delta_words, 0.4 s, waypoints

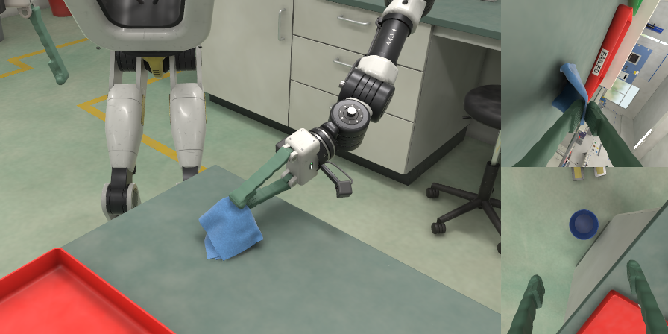R -381 343 819, 0 100 0, 100 0 4, 124. L -17 525 718, -78 28 -56, -7 -93 -37, 3. Camera 1408, 0 54 84, 100 0 0

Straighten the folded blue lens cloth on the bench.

R right 0 L right 9 down 23 away 21 cw 2 tipright 14 open 2
